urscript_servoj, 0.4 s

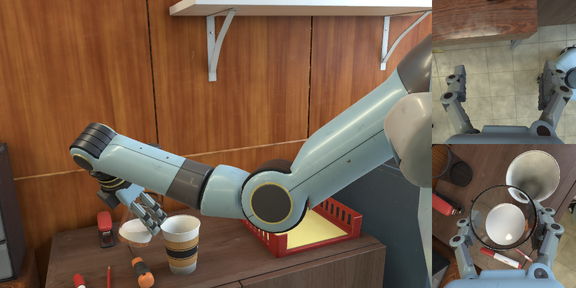R joints 45 -9 61 -41 -104 -76, 603 -283 143, 3 -55 -83, -94 26 -20, 77. L joints 31 17 87 35 -98 133, 579 281 141, 29 -32 -90, -78 -62 -4, 104. Torso joints 499. Camera 155 296 489, 41 -88 -25, -91 -42 -3
servoj([0.7908, -0.1616, 1.0634, -0.7236, -1.8066, -1.3208]) # right
rq_move(67) # right
servoj([0.5387, 0.2918, 1.5168, 0.6173, -1.7166, 2.3161]) # left
rq_move(0) # left
set_torso([0.499])

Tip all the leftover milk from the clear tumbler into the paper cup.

servoj([0.6795, -0.1018, 1.3117, -0.5046, -1.7870, -1.2695]) # right
rq_move(121) # right
servoj([0.5390, 0.2926, 1.5153, 0.6187, -1.7161, 2.3155]) # left
